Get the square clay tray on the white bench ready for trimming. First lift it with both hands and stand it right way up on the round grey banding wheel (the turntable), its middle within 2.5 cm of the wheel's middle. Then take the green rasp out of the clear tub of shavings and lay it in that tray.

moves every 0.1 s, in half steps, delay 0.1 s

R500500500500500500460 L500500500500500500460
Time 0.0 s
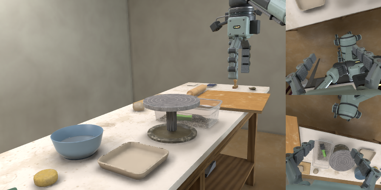C512 R597513520500600500443500418116e670492505 L569527433500600500556500583116e581506359

R487504494498508501460 L489502500501500502460
R469512486497518503460e484506508 L470506500501500504460
R447522477496532506500e474510516 L446512503504500505500e466522500
R429528468495548508460e464514519 L429518504507500508460
R418530462493556509460e458518519 L420520503508500510460
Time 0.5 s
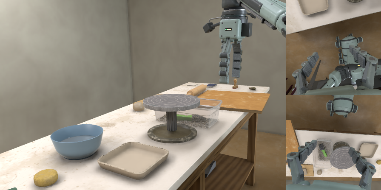C512 R586517515496600498425495434093e664494507 L558530434496600503556500583089e576510359

R420530461491560512460e459518517 L420518503506500511460
R423530464490560514467e463516515 L425516504506500511472
R426528465490560512500e465518515 L427516505506500511500
R426526467491560512500e462520514 L431514504506498511500
R429526468492560513500e466516506 L431514504506498511500
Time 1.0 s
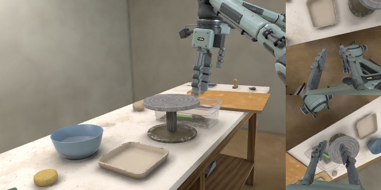C512 R565525505483599496402483487045e653500511 L537535435487599509556500583046e570514359

R432526469492562513500e469514496 L433514503506500511500
R433524469491562512500 L435516502506500511500
R432524469491560512500e467508478 L435516502506500511500
R432526469491560512500e464510477 L435514502507500508500
R432526471491560512500e462510465 L434514505507500508500e472528504
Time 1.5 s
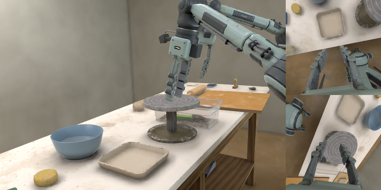C512 R546533497472596502414474544045e642503506 L519539436479597514556500583046e566518359

R432526469491560512500e457518462 L433516503506500511500e470530506
R429526468492560513500e450524461 L430516502506500511500
R429528468492560513500e442532457 L431514504506500511500
R426530467491560512500e430548453 L427518505506498511500
R422534466491560512500e419564442 L423520504506498511500
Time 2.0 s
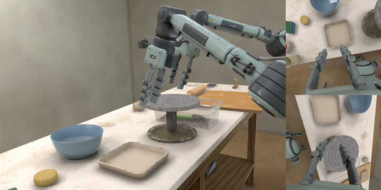C512 R526540488466593513456472586045e625512494 L499543437471594520556500583046e559524362

R439530473493548511500e434556447 L439520503505500509500
R467520484496528508500e468534471 L468514501
R485510493498514505500e488514490 L488508502502500506500
R488510496498510505500e489508493 L490508502
R487512494499510503500e492512490 L487512500
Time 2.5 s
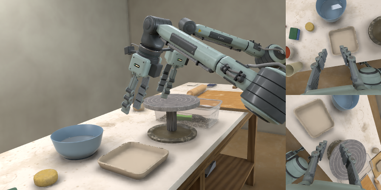C512 R516546484465592518483475595045e615522485 L489547438466591522556501583046e557526362

R487514494499510503500 L487512500503500501500
R487512494497512503500 L489508500
R487510494497512503500 L489508500501500502500
R488514490499508503500e482526496 L486510503501500502500
R488518490501508502500e478534510 L488512502503500501500
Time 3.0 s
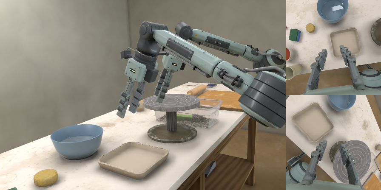C512 R513550482464591520493476597045e612527483 L486550438465591523556500583046e556528362

R486520497498514505500e475534513 L485516501503500503500
R475544496491532510500e479538514 L475544501502500506500
R464576489488546515500e478542516 L465574502502500506500
R465594485489548517500 L467592501504500505500
R474598488487544517500 L478598499504500505500
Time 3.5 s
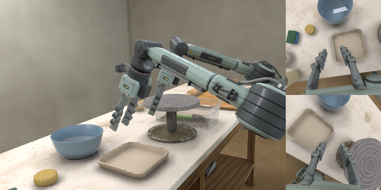C512 R505566479462589525526485595045e606538488 L479565438461589526556500583046e553535358

R485594495485540518500 L487594500504500505500
R490588495486536516500 L490588502503500503500
R492568496491528512500 L492568501503500503500e490538484
R495544498495518508500 L495544498
R500520500495508504500 L499518498
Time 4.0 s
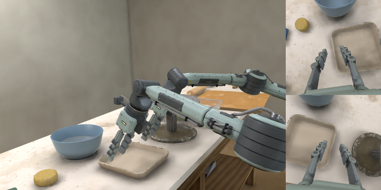C512 R502586478458586528554499584045e604545497 L476586438458587528555500583046e551545353

L500504500
hold
hold
R500518500500502500500 L498518501
R500534500500504500500 L496534501500502500500
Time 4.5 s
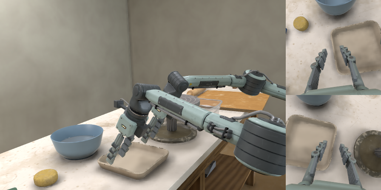C512 R502588478458587528556500583045e604545498 L476588438458586528555500583046e551546353

R498536501 L494538502500504500500
R500530500500502500490 L496530501500502500489
R502524499 L500522500
R500520500 L500520500
R500512500 L500514500500502500500
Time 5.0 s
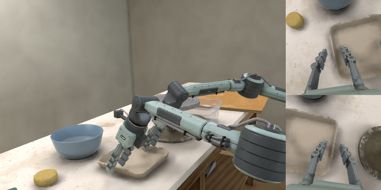C512 R502596478459587528557500582046e603549499 L475596439459587528557500582042e550549352

R500504500 L500504500
L500498500500500500500
L500498500500500500465
R500500500500500500462
hold
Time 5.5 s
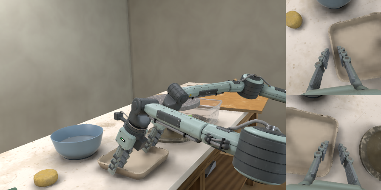C512 R502597478459587528557500582030e603549499 L475597439459587529557500582018e550549352

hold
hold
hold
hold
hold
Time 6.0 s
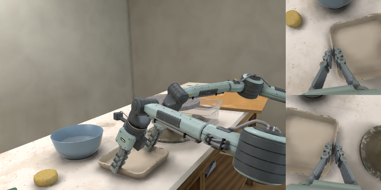C512 R502597478458587528557502582009e603549500 L475597439460587529556498583008e550549352

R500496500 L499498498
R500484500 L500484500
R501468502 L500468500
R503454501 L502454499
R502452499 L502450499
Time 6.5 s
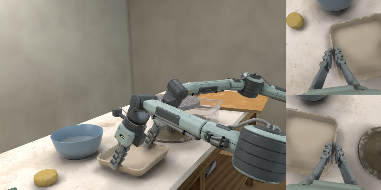C512 R502591478459587528557501582010e604546498 L475591439459587529557499582010e550548353

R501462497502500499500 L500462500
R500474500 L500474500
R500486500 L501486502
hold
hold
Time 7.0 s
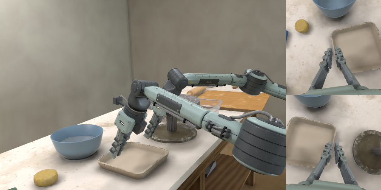C512 R502584478459587529557500582010e604544495 L475584439459587529558500582010e550546354

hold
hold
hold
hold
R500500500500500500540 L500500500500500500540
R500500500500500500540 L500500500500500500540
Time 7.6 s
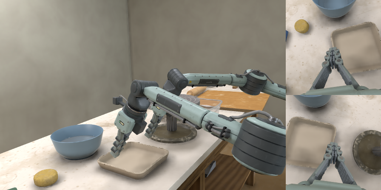C512 R502585478459587529557500582000e604544495 L475584439459587529557500582000e550546354

R500500500500500500540 L500500500500500500540
R500500500500500500540 L500500500500500500540
R500500500500500500540 L500500500500500500539
R500500500500500500540
R500500500500500500534
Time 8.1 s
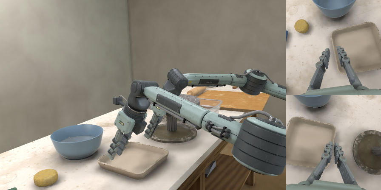C512 R502585478459587529557500582019e604544495 L475584439459587529557500582040e550546354

hold
hold
hold
R500504500 L500504500
R498522501 L500522500500498500500e501500497
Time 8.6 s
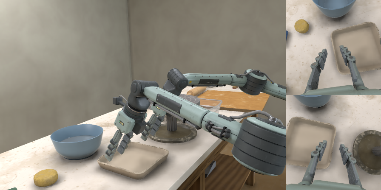C512 R502585478459587529557500582046e604544495 L475585439459587529558500582046e550546354

R498540501 L499540498
R498546501500498500500 L500544500
R500540500500498500489 L500540500500500500490
R500530500 L500532500
R500522500 L502524499
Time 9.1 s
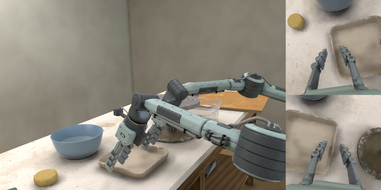C512 R502595478459586529556500583046e603548499 L475595439459587528557500582046e550549352

R500514500 L500512500
hold
hold
R500498500500500500465 L500500500500500500465
hold
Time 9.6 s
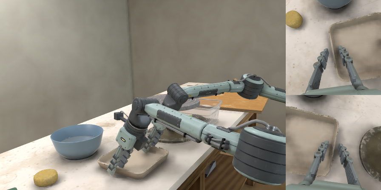C512 R502597478459587528556500583030e603549499 L475597439459586529557500582030e550549352

hold
hold
hold
hold
R500496500 L499496498
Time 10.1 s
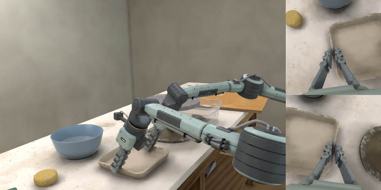C512 R502597478458587528557501582009e603549499 L475597439459587529556499583009e550549352

R500482500 L499482498
R503466501 L502466499
R503454501 L503452501
R503452501 L502450499495502504500
R503460501 L500458500495504504500e503478509
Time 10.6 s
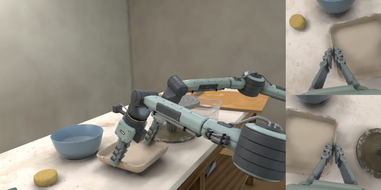C512 R502588478458587527557502582009e604545498 L475588439459587529556498583008e550547353

R503470501 L500468500
hold
R500496500 L501494497
hold
R503498501
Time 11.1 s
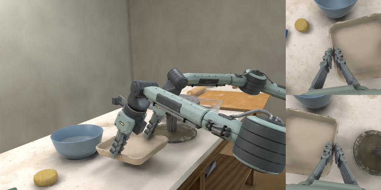C512 R502585478458587527557502582009e604544496 L475584439459587529556499583008e551545354

R503492503 L503492501
R504474505 L504474505
R507452508 L507452508
R511430513 L510430511
R512418517 L512416515
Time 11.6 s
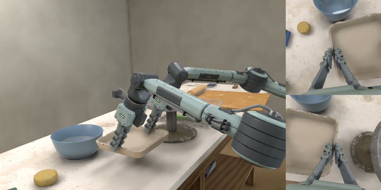C512 R503575480458587527557502582009e606540495 L476575440459587529556498583008e551542356

R514416521 L514414521e507458531
R516418526 L515416524e508456535
R520420533 L520420533e508458540
R528430543 L528428541
R536448559 L537446557
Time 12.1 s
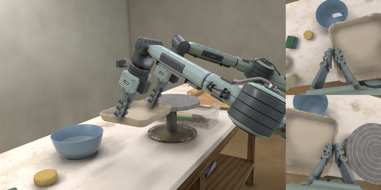C512 R508553488458587527557502582009e610532493 L481553449459587529556499583008e553531367

R544468574 L543466572
R548486580 L547484579
R551498582 L550496580e506476547
R551500582 L551500582e507476549
R551500584 L551498582e506478553
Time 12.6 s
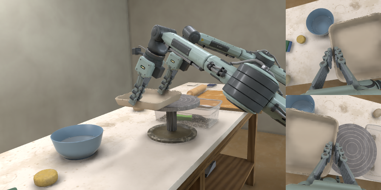C512 R521549509457586527557502582009e622527518 L494549470459587528556499583008e554524380

R551500584 L553498581e508480557
R551502584 L553498581e511480560
R551500584 L551498582e514482563
R551500582 L551498582e515484565
R547502579 L549500576e516488562
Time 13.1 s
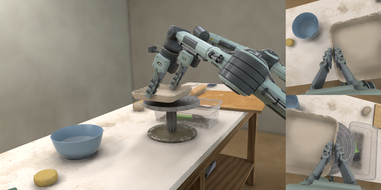C512 R535548532457586527557502582009e637529537 L508549493459587528556499583009e557519397

R542508570 L543504567e514492557
R531522550 L530518549e507498538
R520532531 L519528529e502502518
R509530514 L509526512
R504520505 L503518503
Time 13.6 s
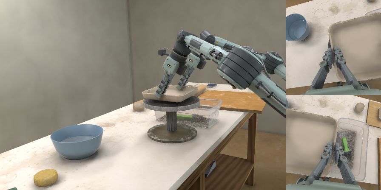C512 R542554544457586527557502582008e645533546 L516554505459587528556499583009e559519406

R503514501 L502512499
R502514499 L501510497
L500506500
hold
R500500500
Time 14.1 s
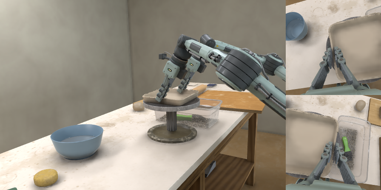C512 R543557545458586527557502582009e646534547 L516557505459587529556499583009e558519406

hold
R500502500505498496523 L499500498499502503523
hold
hold
hold
hold
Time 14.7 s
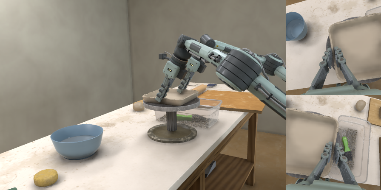C512 R543557545458587528557501582016e646534547 L516557505459587529556499583018e558520405

L500500500498500501500
hold
hold
R500496500 L500496500
R501480502 L500480500
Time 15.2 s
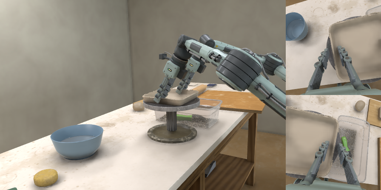C512 R543557545459587529556500583032e645534546 L516557505459587528556500583032e558519406

R502462506500500500518 L501464496
R507452512500496500500 L502454489
R510456526499492498500 L506454475
R515476554499484498500 L517464452
R519496576499476498500 L523476428
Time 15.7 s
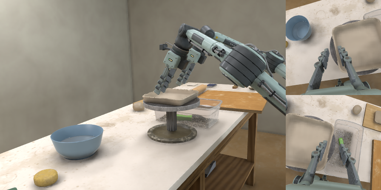C512 R545547551458587525550499586050e646531546 L517546499459587528557500582032e560516402

R522514585497472497500 L526484418e506488415
R517530577499472496500 L529486415e509492414
R510550556499478498500 L530486413e507500414
R503566533499484498500 L528488413e509504418
R498576518499488498500 L526488418
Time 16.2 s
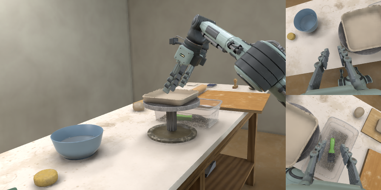C512 R549557569456589514529500596050e652540554 L525541475458586529557500582032e562515377

R495578508500492500500 L524490430
R495576504500492500500 L517492447
R495570504499494498500 L511496466
R495554504499496498500 L505498485
R496534501500496500500 L501500497
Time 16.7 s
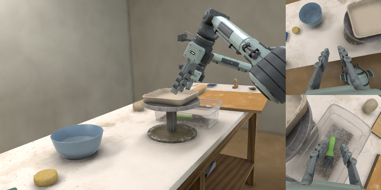C512 R547577571456589510523500597050e654550558 L529539463458586528557500583032e563517366

R501516502
hold
hold
R500502500
R500520500 L500500500
R500540500
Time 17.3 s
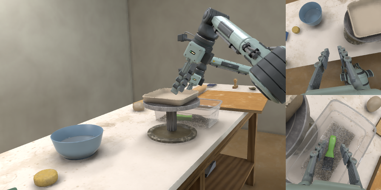C512 R547580571456589510522500598050e655552559 L529539463459587528556500583032e563517367

R500554500
R500558500
R500546500
R500532500500500500490e508508504
R500524500e507502502
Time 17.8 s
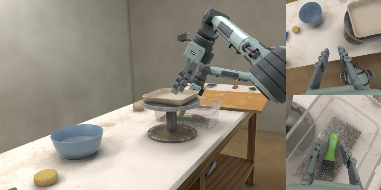C512 R547594571456589510522500598050e657557562 L529539463459587528556500583032e563517367

R500520500
R500512500
hold
hold
R500500500500500500461
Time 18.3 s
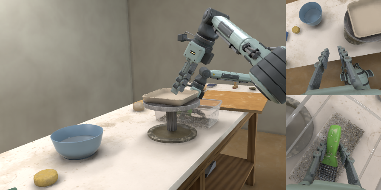C512 R547596571456589510522500598040e658558562 L529539463459587528556500583032e563517367

hold
hold
hold
hold
hold
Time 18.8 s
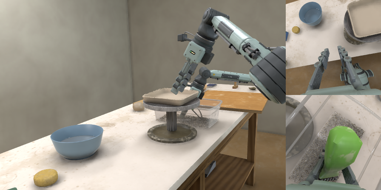C512 R547596571456589510522500598013e658558562 L529539463459587528556500583032e563517367

R500490500
R500474500
R500458500
R500448500
R500450500
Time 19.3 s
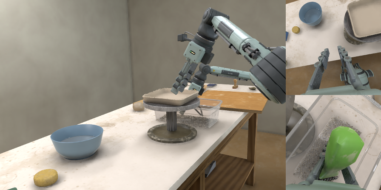C512 R547588571455589510522500598013e657555561 L529539463459587528556500583032e563517367

R502462499
R500476500
hold
hold
hold
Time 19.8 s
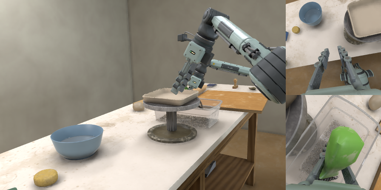C512 R547582571456589510522500598013e656552560 L529539463459587528556500583032e563517367

hold
hold
R500502500
R504516499
R506530498
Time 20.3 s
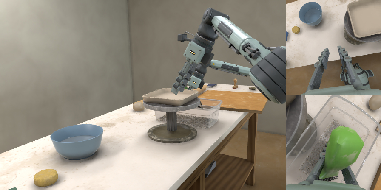C512 R548584571456589510522500598013e656553560 L529539463459587528556500583032e563517367

R508540499
R508540499
R506532498
R504524499
R502516499
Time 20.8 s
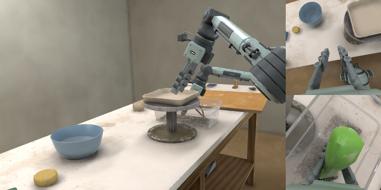C512 R549593570456589510522500598013e659557562 L529539463459587528556500583032e563517367

R500514500
R500514500
R500514500500500500514
R500508500500500500511
hold
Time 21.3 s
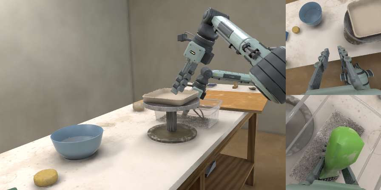C512 R549596570456589510522500598013e660559562 L529539463459587528556500583032e563517367

R500502500
hold
hold
R500498500500500500520
hold
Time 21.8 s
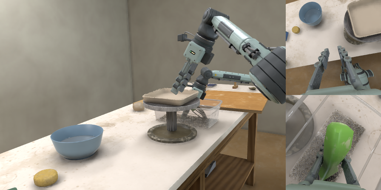C512 R549597570456589510522500598026e660559563 L529539463459587528556500583032e563517367

hold
R500500500
hold
hold
hold
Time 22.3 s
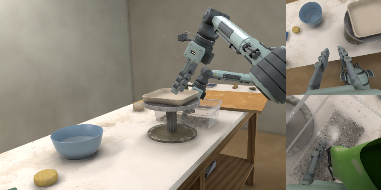C512 R549597570456589510522500598046e660559562 L529539463459587528556500583032e563517367

hold
hold
hold
hold
hold
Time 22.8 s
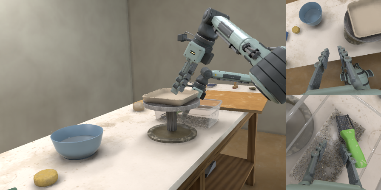C512 R549597570456589510522500598046e660559562 L529539463459587528556500583032e563517367

hold
hold
hold
hold
hold
